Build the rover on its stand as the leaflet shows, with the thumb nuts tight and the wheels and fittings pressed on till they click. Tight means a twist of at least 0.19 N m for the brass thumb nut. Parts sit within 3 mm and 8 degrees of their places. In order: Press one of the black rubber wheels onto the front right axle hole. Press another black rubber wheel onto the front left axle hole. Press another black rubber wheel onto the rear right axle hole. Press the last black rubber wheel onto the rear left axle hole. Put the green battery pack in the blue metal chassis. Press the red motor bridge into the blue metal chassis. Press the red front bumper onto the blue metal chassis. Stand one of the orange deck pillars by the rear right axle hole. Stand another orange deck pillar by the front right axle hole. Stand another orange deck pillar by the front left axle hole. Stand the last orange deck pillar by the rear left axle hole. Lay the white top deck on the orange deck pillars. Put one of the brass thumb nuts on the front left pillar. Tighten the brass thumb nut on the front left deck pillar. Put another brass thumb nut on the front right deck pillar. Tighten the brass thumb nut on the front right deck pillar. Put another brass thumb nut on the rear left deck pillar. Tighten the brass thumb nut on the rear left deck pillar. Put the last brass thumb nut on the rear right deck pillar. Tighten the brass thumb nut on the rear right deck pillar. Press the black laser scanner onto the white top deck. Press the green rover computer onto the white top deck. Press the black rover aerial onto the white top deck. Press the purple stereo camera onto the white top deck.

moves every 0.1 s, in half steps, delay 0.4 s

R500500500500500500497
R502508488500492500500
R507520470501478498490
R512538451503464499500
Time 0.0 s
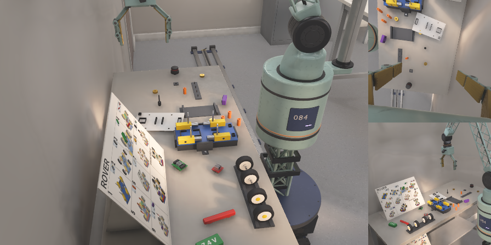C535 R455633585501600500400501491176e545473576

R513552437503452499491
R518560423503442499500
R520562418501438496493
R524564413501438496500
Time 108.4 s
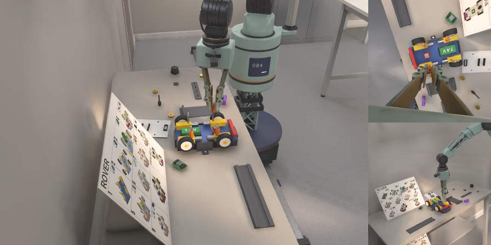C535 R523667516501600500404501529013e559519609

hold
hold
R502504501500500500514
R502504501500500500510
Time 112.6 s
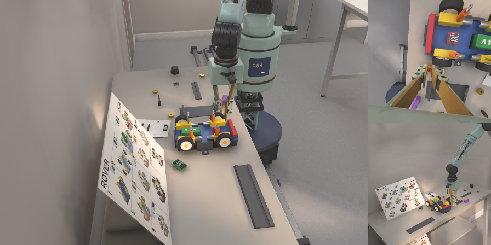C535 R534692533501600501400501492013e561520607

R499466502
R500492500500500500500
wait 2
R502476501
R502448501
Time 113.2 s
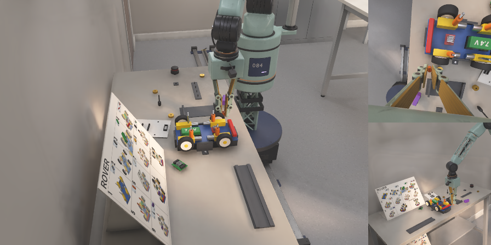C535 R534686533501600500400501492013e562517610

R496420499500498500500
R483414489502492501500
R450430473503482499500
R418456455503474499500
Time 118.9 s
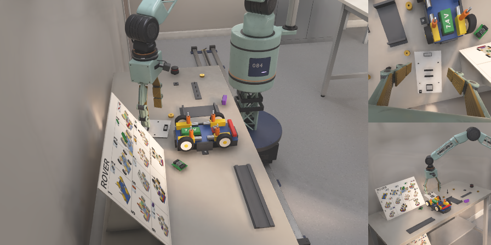C535 R461682523501600502475502403131e521544608

hold
R499516502
R499532502
R499540502
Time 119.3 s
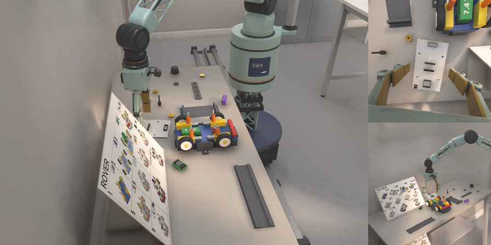C535 R454688525501600502489502401134e516549607

R500532500
R500518500
hold
hold
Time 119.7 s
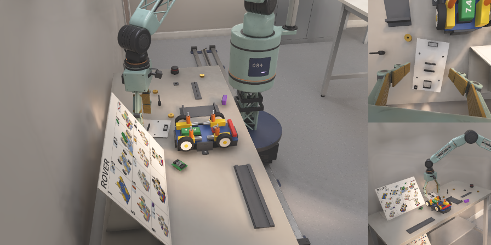C535 R454691525500600501489501401134e516549607

R500498500498500499469
hold
R500500500500500500500
hold
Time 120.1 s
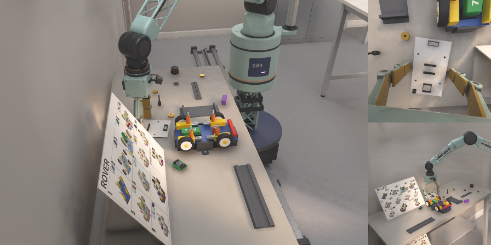C535 R454696525500600502489501401134e516552606

hold
hold
hold
hold
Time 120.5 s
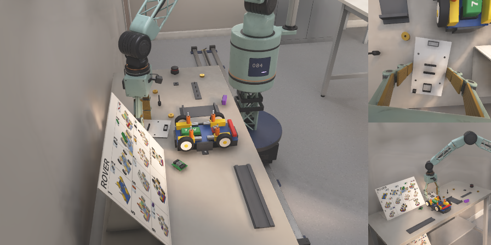C535 R454696525500600501489501401119e516551606

R500478500
R500460500
R500464500
R500488500
hold
R500498500
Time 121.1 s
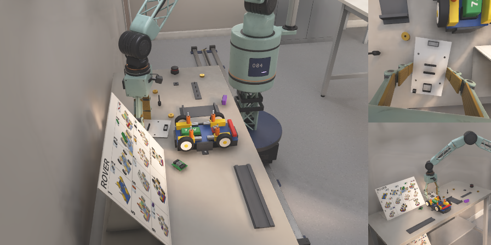C535 R454695525500600501489501401115e516550607

hold
hold
R507472498
R517444495500498500500
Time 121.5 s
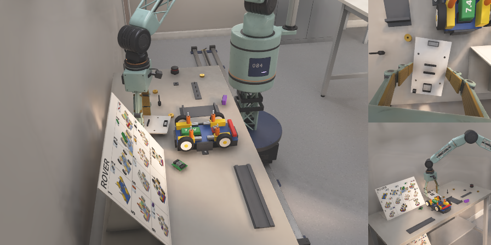C535 R454690525500600501489501401115e517548607

R533412491500496500500
R549408482502494501500
R573416474503492499500
R591438465503492499500
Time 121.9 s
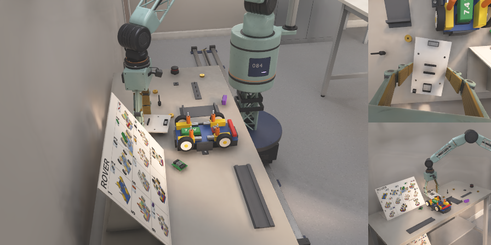C535 R455687525500600501489501401115e517547608

R605462462503490499500
R611478459501488498500
R611490459501488498500
R611496459501488498500
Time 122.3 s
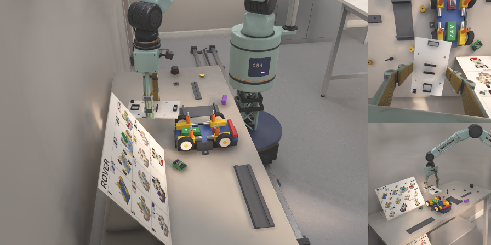C535 R467669520499600500494500400115e526536610

R608498461501490498500
R600502464499490496500
R575510474499492496500
R547520483
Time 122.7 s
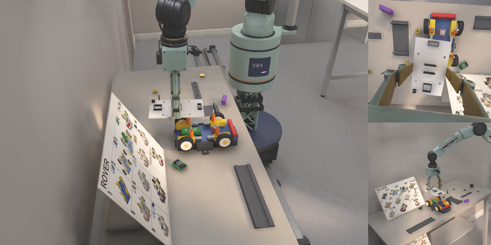C535 R491665512498600501502501400115e540530607

R520516492499498497500
R505506498
hold
hold
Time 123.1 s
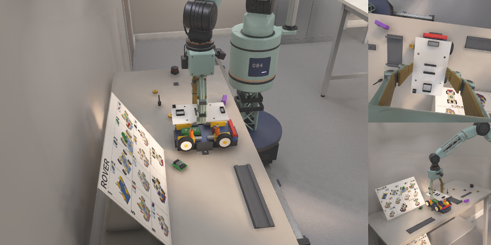C535 R510666505498600502509502400115e551529603

R501504498
R502508494501500498500
hold
R501504498
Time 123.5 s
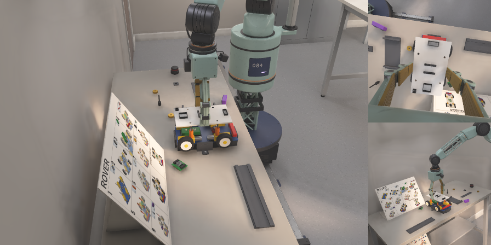C535 R511668505499600501509501400115e552530602

R500504500
R500510500
R500510500
hold
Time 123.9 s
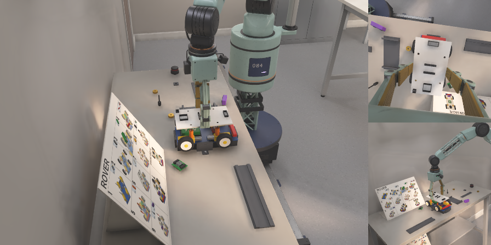C535 R511669504500600502509502400115e552531601

hold
hold
hold
R500508500
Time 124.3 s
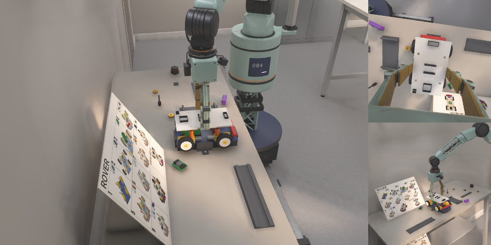C535 R511671504500600501509501400115e551532600

R500516500
R500518500
R500512500
R500506500
hold
R500502500500500500500
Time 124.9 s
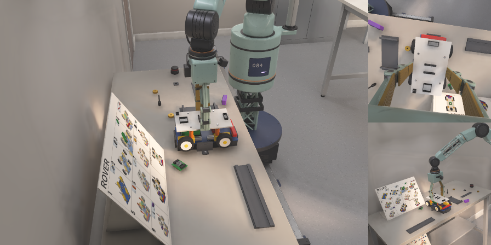C535 R511672504500600501509501400115e551533600

hold
hold
R500500500
R500500500500500500515
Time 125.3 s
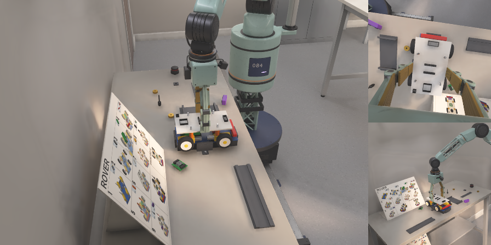C535 R511674504500600501509501400115e551533599

R500500500500500500510
hold
hold
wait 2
R496480505500498500497
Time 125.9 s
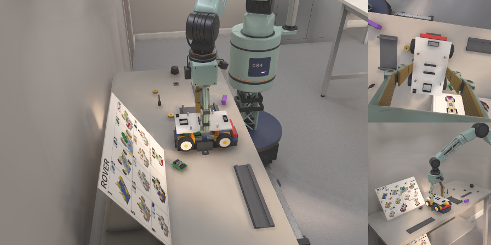C535 R511674504500600501509501400119e551533599

R489460513500498500481
R471452538500494500500
R451462563500490500475
R439478580501486498500
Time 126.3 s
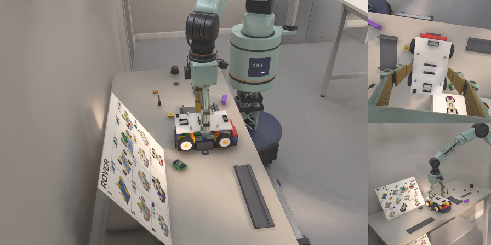C535 R511674504500600501509501400123e551533599

R436486583503484499472
R434500582503484499500
R435512580502486501475
R438536577502488501500
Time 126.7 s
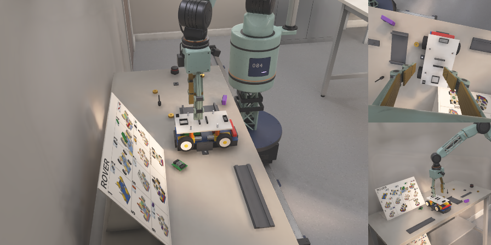C535 R504665513499600500515500401090e549526606

R447558570504488501486
R455576558504490501500
R464580546502492501495
R473570533501494503500
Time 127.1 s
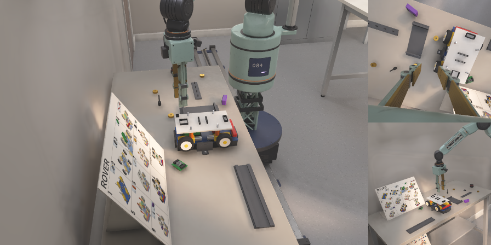C535 R490666531500600500526500403055e542519617

R482552521501496503500
R492526510
hold
hold
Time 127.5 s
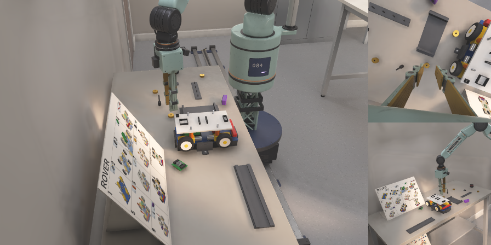C535 R482680541501600500532500405042e533523619

hold
R504510499502488501500
R509520499502480501500
R507532498500484500500
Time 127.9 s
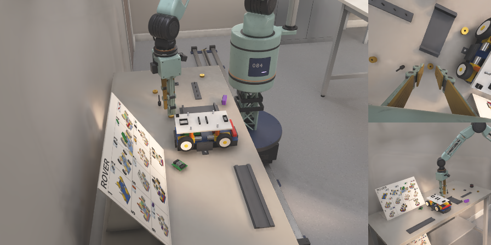C535 R479687544500600501534501406042e530525618

R503534499500492500500
R500522500
hold
R500498500497500501500
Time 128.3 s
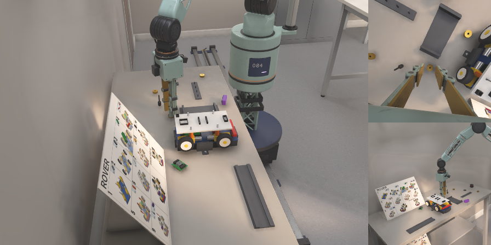C535 R480690544499600502542502409042e530526617

R500500500497500501469
R500500500500500500500
R500500500
hold
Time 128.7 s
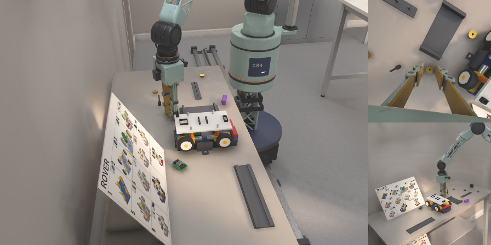C535 R481694544499600501544502410042e529529615

hold
hold
hold
hold
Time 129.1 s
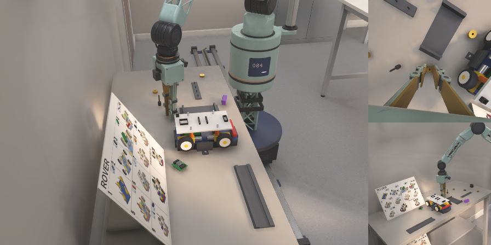C535 R480694544499600501544501410023e529529615

R500480500
R500462500
R502466501
R500488500
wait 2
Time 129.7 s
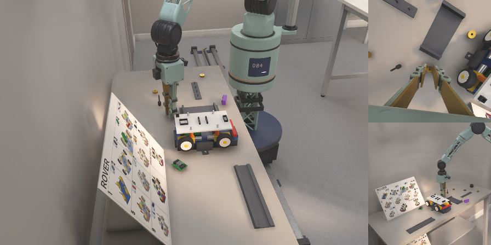C535 R480691544499600501544501410023e530528615

R517486487500494500500
R535470474500490500500
R556452463500484500500
R568446454500480500500
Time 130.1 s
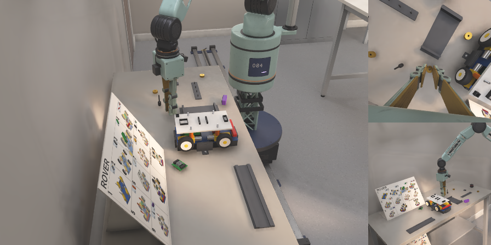C535 R481688544499600501544501410023e531526617

R575440451500478500500
R578438450501476498500
R581440447501474498500
R583446441501476498500
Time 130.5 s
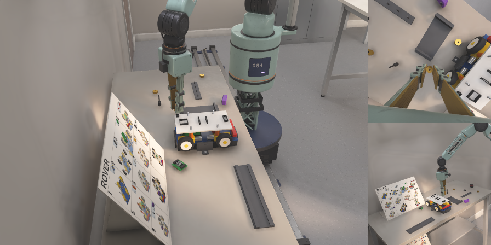C535 R489681538499600501552501415023e536523616

R584462439501476498500
R578478443499476496500
R561498456499482496500
R539512469499488497500
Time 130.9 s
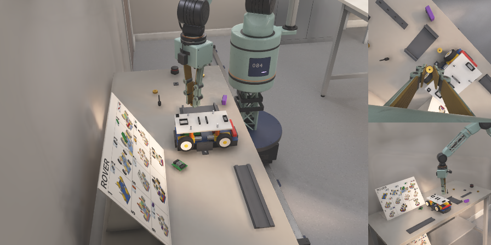C535 R506668527498600501567502426023e549517615

R518514485
hold
R499498502
hold
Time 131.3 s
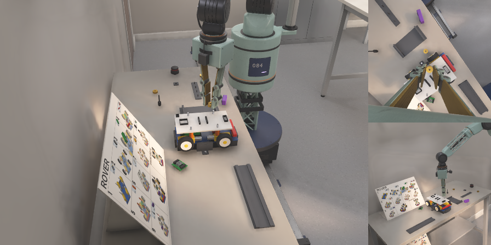C535 R521664517498600502577502436023e558518610

hold
R499506502
R499514504
R499518502
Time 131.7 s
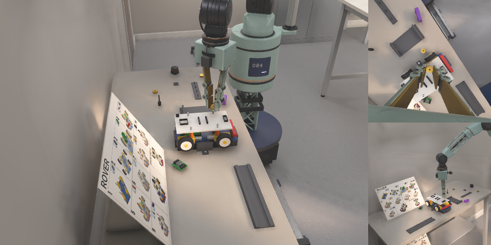C535 R522666516499600501578501438023e559519609

R502516501
R502508501
hold
hold
